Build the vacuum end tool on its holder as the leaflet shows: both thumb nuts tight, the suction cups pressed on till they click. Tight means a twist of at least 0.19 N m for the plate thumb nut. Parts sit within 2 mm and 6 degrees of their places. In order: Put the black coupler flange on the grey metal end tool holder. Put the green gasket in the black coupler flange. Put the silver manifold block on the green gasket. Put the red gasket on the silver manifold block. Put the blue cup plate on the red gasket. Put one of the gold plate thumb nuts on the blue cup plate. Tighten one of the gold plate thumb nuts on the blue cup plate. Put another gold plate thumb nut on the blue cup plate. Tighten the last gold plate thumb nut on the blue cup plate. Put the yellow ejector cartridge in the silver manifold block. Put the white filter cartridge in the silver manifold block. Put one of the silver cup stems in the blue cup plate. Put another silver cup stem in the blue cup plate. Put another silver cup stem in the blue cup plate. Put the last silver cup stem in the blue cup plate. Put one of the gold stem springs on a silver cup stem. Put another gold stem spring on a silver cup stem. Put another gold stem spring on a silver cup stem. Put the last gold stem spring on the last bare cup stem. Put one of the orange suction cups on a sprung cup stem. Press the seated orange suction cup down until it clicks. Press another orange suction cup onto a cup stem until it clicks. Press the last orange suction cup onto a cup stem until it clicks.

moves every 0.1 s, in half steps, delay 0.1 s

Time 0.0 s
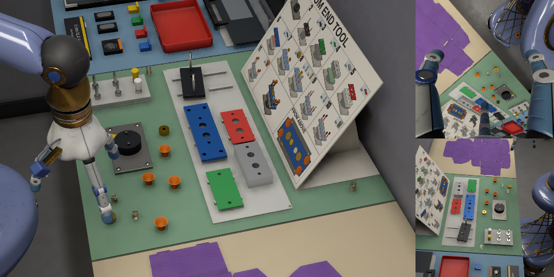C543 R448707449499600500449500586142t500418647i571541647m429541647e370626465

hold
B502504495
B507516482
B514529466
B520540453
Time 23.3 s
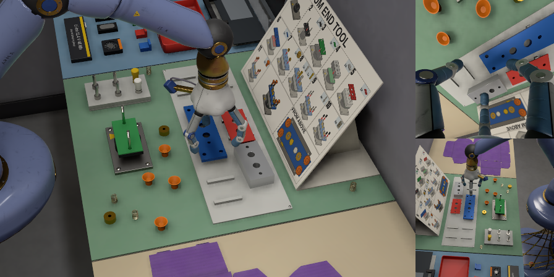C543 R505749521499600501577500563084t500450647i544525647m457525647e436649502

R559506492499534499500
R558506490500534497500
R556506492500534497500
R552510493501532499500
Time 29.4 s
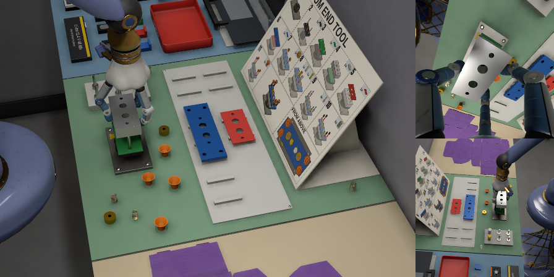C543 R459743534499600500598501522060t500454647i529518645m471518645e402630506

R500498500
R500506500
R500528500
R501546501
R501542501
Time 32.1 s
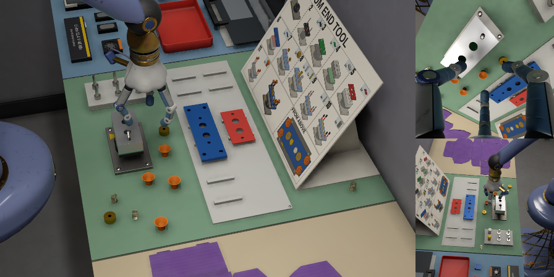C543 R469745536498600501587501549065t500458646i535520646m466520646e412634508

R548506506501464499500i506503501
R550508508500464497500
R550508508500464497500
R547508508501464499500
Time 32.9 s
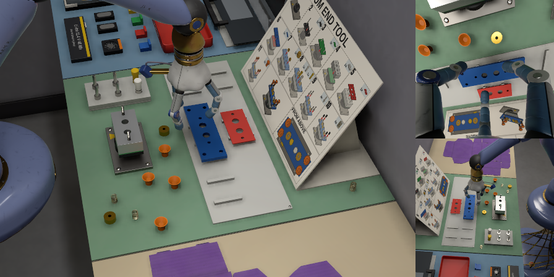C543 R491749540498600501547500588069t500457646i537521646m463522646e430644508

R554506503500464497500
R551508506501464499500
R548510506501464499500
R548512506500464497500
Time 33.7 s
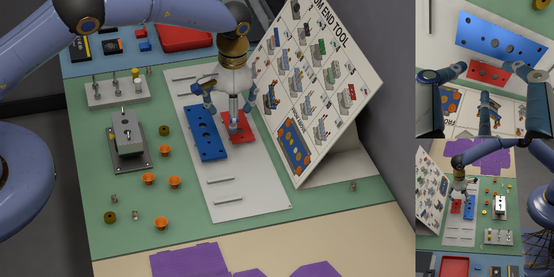C543 R515754542499600501488499599069t500457646i537521646m463522646e448664509

R516530504499484499500
R506520503500492500500
R501508501
hold
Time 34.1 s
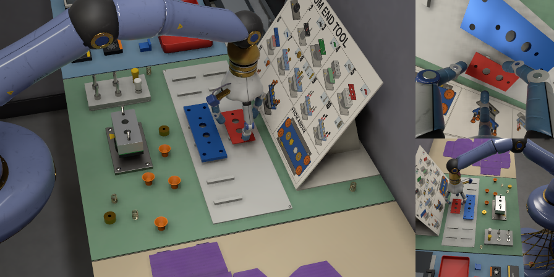C543 R519759543499600500477500597069t500457646i537521646m463522646e450668509

hold
R501510499500500497500
R501522499
R501526499
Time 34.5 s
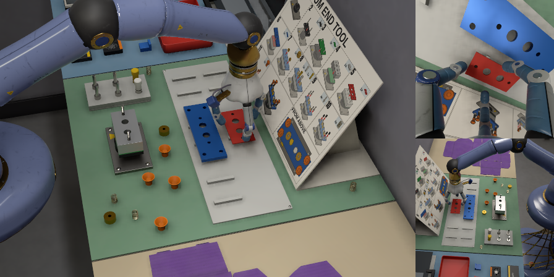C543 R519760543500600500477500597069t500457646i537521646m463522646e450668509

R501522501
R500512500
hold
hold
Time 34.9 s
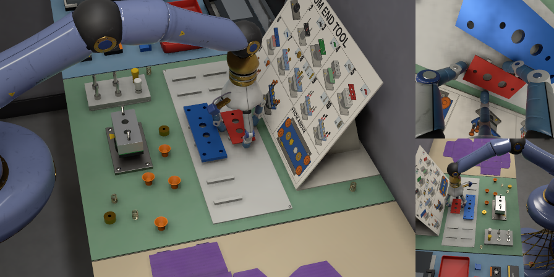C543 R519765543500600500477500597069t500457646i537521646m463522646e451670509

Rt500502500i498499500m502499500
Rt500505500i496498500m504498500
hold
Rt500505500i496498500m504497500
Rt500505500i496498500m504497500
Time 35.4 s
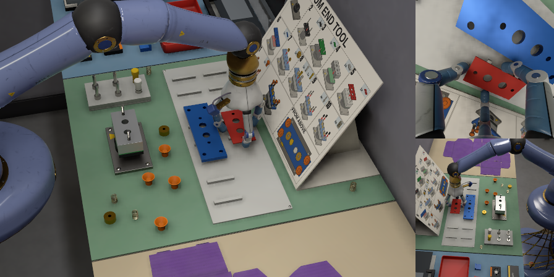C543 R519765543500600500477500597062t500462646i534520646m466520646e451670509

Rt500502500i497498500m502498500
Rm502499500
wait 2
R496480499
R487460496m503500499
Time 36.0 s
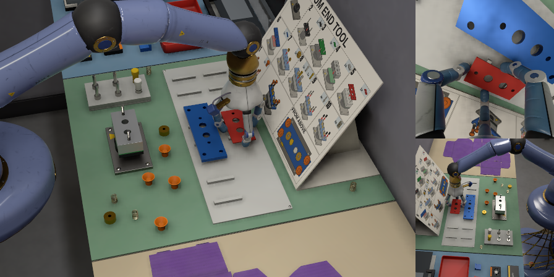C543 R519764543500600500477500597061t500463647i534519647m466519647e451670509

R460452490
R431452486
R414456481e442422469
R406464479i497500499
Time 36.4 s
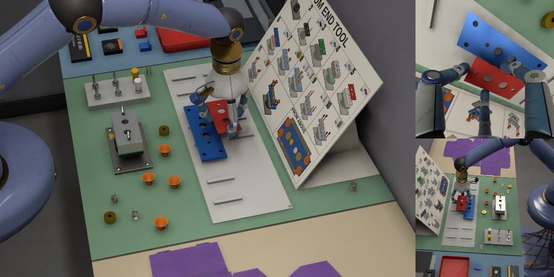C543 R508754540501600500477500597061t500463647i534519647m467520646e444658506

R403466476
R403466476m502499500
R404468477
R406470476
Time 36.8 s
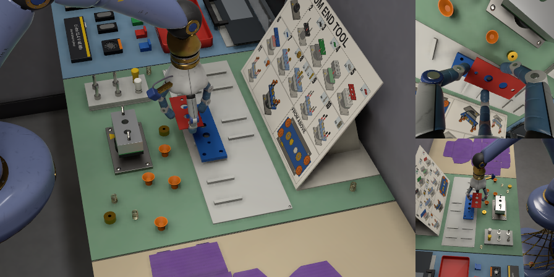C543 R487747535501600500477500597061t500463647i533519646m466520646e428642501

R406468479
R406468479
R413474477
R424486479m503500500
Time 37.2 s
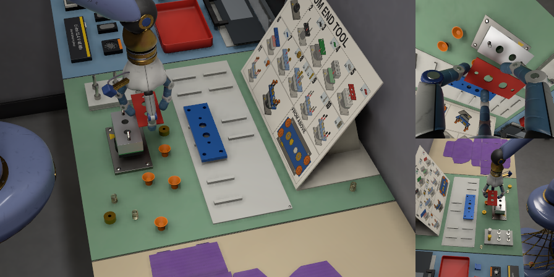C543 R466740530501600500477500597061t500463647i533519646m466520646e409631499

R450506487t500502500i497498500m503498500
R479520494
R494518497t500504500i498498501m503497500
R499506499500500500500t500505500i497498500m504497500
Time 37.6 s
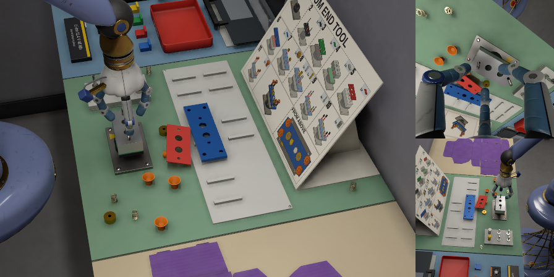C543 R457742528500600500477500597054t500465647i530518646m470518646e399628499

Rt500505500i497498500
Rt500505500i496497500m504498500
Rt500505500i496498500m504498500
Rt500505500i496498500
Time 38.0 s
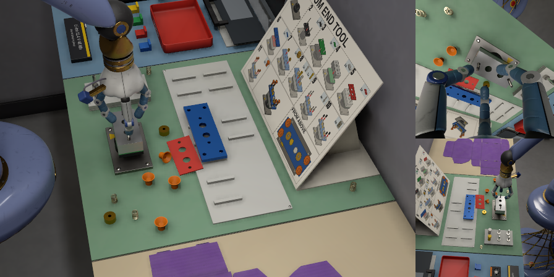C543 R457742528501600500477500597044t500471647i527515646m474515646e399628499

Rt500505500i496498500m504498500
Rt500505500i496498500m503498500
Rt500505500i496498500m503498500
Rt500505500i496498500m503498500
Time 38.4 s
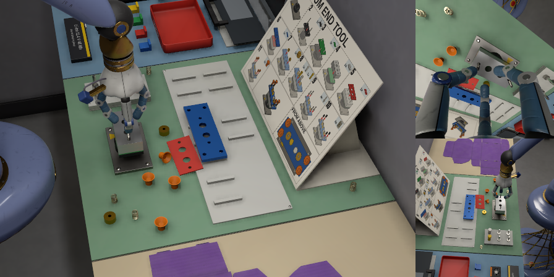C543 R457742528501600500477500597033t500477646i522513646m478513646e399628499

Rt500505500i496497500m504498500
Rt500505500i496497500
Rt500505500i496497500m504498500
Rt500505500i496498500m504498500
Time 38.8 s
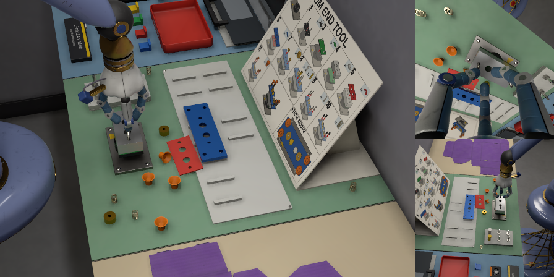C543 R457742528501600500477500597023t500483647i518510646m482511646e399628499

Rt500505500i496498500m504498500
Rt500505500i496498500m504498500
Rt500505500i496498500m504498500
Rt500505500i496497500m504498500
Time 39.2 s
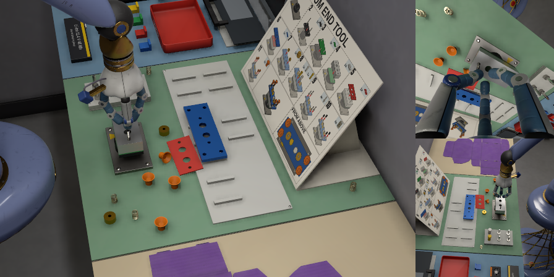C543 R457742528501600500477500597012t500489647i513508647m486509646e399628499

Rt500505500i496497500m504497500
Rt500504500i496497500m504497500
Rt500503500i495498500m504497500
R503492500500502500500i495497500m504497500
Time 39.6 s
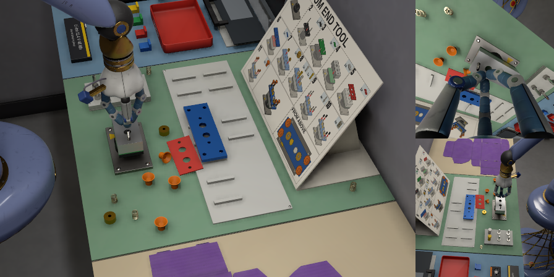C543 R457742528501600500477500597003t500494647i509505647m490506647e399628499

R506480500500504500500t500500499i497498500m503498500
R517484496496510499500t500492499i503502499m497502499
R529498494491520498500t500490499i506503498m495503499
R538512494490528496500
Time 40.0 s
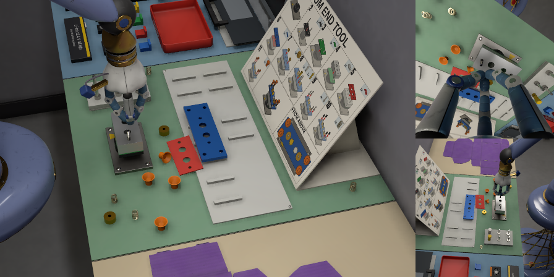C543 R461740527502600497486503599007t500488646i510506647m490506646e401629499

R541520491490532496500i504502500
R541520491490534493500
R542520493488534492500
R539522493488534492500
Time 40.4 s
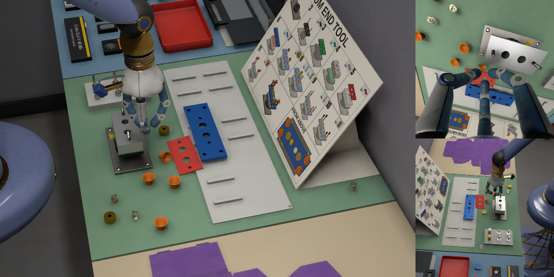C543 R469743525503599490509510599015t500484646i513508646m487508646e408631500

R538522491490532491500
R538522491490532491500
R539522493490532491500
R539524493490532488500
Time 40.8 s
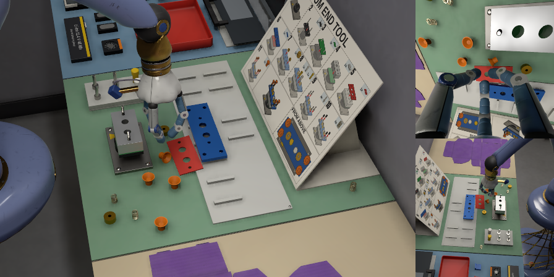C543 R478748523505598480534517593015t500484646i513508647m487508646e417636504

R535526491490532488500
R534528493492530488500
R532532494491530486500
R525534496491524489500
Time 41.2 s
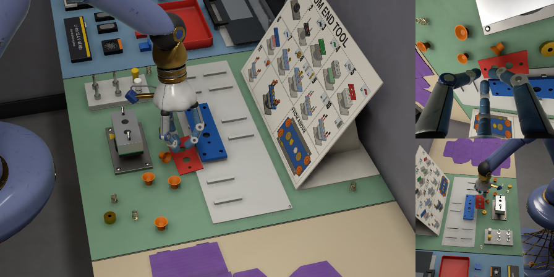C543 R486755521507596472557519580015t500484646i513508647m487508646e425641509

R515534498495516493500
R507524498498508496500
R503510500500502497500
hold
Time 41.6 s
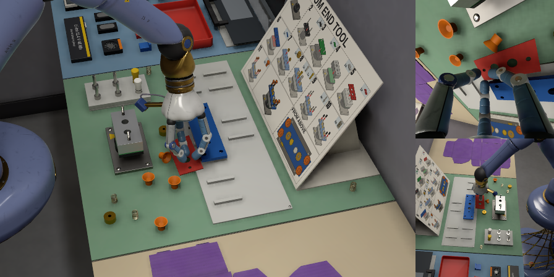C543 R489761520508594468566519573015t500484646i513508647m487508646e431646514

hold
R500500500
R499508499
R499516499
R501518499
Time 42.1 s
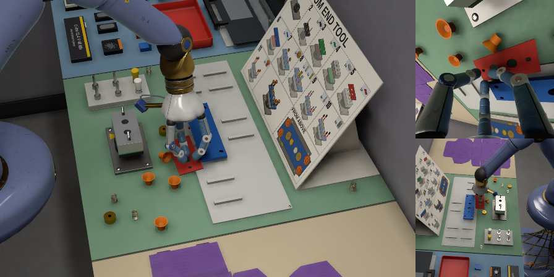C543 R489762520509594468566519573015t500484646i513508647m487508646e431647514

R501514499
R500506492
R498502485
R501500482
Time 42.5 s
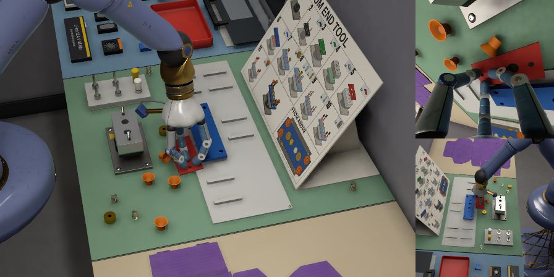C543 R489765519509594468566519573015t500484646i513508646m487508646e432648514

R501500482
R501498482
R501498482
hold
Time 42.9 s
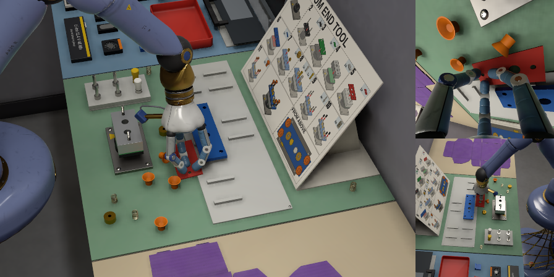C543 R489765515509594468566519573015t500484646i513508647m487508646e432647512

R500500497
hold
hold
R502500491499496501500
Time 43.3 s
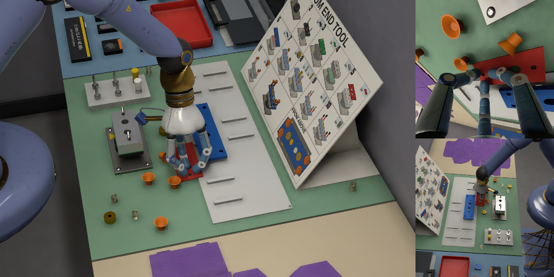C543 R489765514509594468566519573015t500484646i513508647m487508646e432647512

R504500484499492501500
R505500483499492501500
R503500481499492501500
R503500481
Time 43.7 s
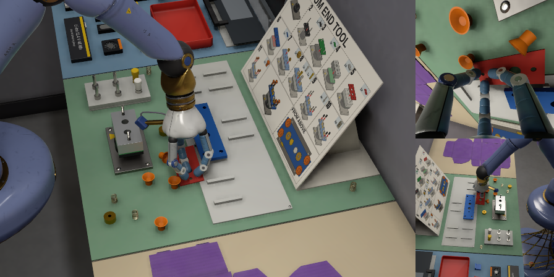C543 R490765511509594467562520576015t500484646i513508647m487508646e432647511

R502500483
R502500483i501501500
R504498484
R504484490501500501500
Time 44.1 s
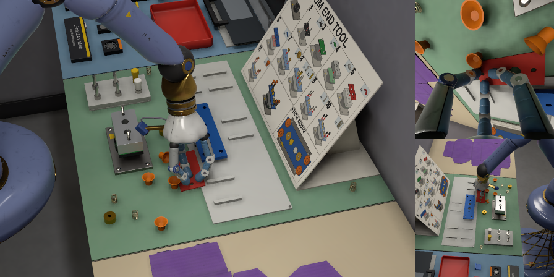C543 R491765507510594467561520577016t500484646i514508647m487508646e432647509

R503470497501498501500
R501474501503490503500
R500488500506482508500
R499494499509476511500
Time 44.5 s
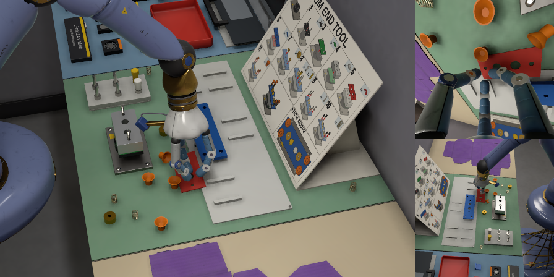C543 R491760506509595470556520580016t500484646i514508647m487508646e430644506

R500492500509472511500t500497500i502501500m497502500
R500492500509470511500t500491500i507504500m492505500
R500492500512470511500t500486500i512507500m487507500
R500492500512470511500t500483500i515509500m485509500
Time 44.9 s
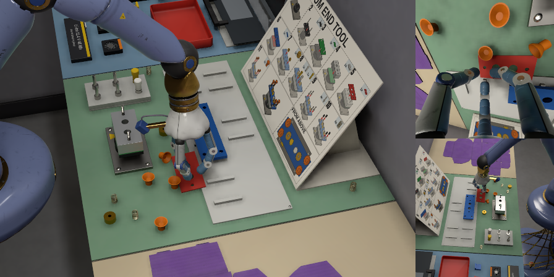C543 R491759507507597478536518592025t500479646i518510646m482510646e430643501

R497492500510470509500t500486500i513508500m487508500
R499494501512470508500
R499494501512470508500
R499494501512470508500
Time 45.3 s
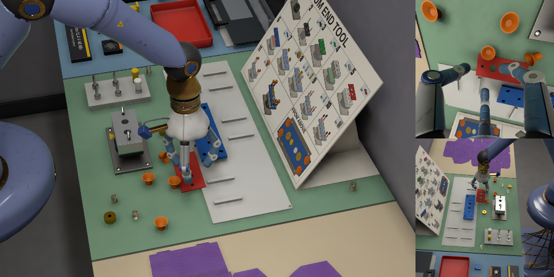C543 R490757507503599489509511599059t500462646i532519647m468519646e429643493

R499494501512470505500i501500500m499500500
R499496501512470505500
R499500501512472505500
R499506501509480502500
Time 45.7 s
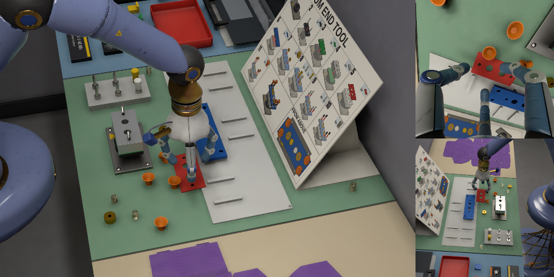C543 R490756508500600498486502599060t500462646i533519647m467519646e429644487

R499510501504488501500
R499508501
hold
hold
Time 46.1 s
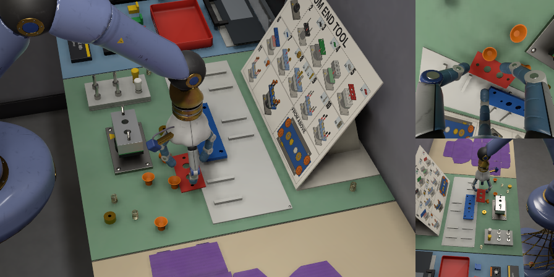C543 R490758508500600500480500598060t500462646i533519647m467519646e430644485

hold
Rt500498501i502501501m498501501
Rt500487503i511506503m489506503
Rt500473503i525514503m475514503
Rt500466501i533519500m467519500
Rt500470498i528516497m472516497
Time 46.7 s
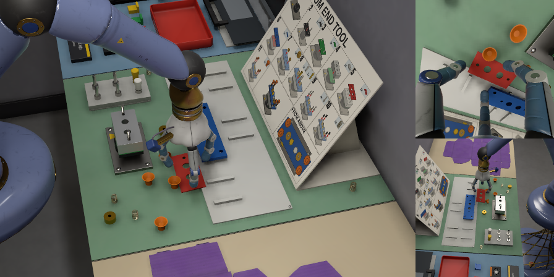C543 R490758508500600500480500598096t500444650i548528650m452528650e430644485

Rt500483497
Rt500491498
hold
Rt500497499
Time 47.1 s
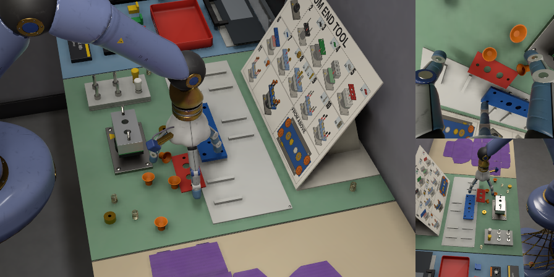C543 R490758508500600500480500598142t500421647i570540647m430540647e430644485

hold
R499502501501498499500t500507500i496498500m505497500
R500504503503498494500t500512500i491495500m510494500
R500508503502498491500t500512500i490494500m510494500
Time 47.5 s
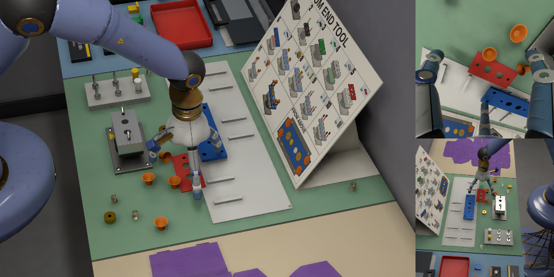C543 R490758509500600500480500598142t500419647i570540647m431540647e430644485

R499514501502496491500t500509499i491495499m509495499
R499512501t500506500i491495500m510495500
R500506500t500505500i491495500m510494500
Rt500505500i490494500m511494500
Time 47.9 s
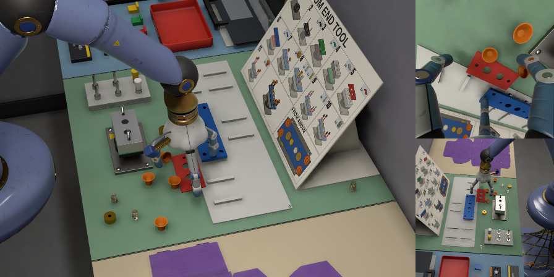C543 R490760509505600502478499597116t500433647i557533647m443533647e429644485

R500500500501500499500t500506500i490494500m510494500
Rt500507500i490494500m510494500
Rt500508500i490494500m510494499
Rt500509500i491495499m504498500
